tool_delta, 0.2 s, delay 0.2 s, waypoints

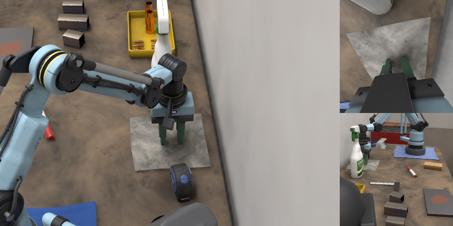R 12 957 918, 0 100 0, 100 0 10, 30. Camera 971, 1 69 72, 100 -1 0

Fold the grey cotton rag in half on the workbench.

R500500503500500500490
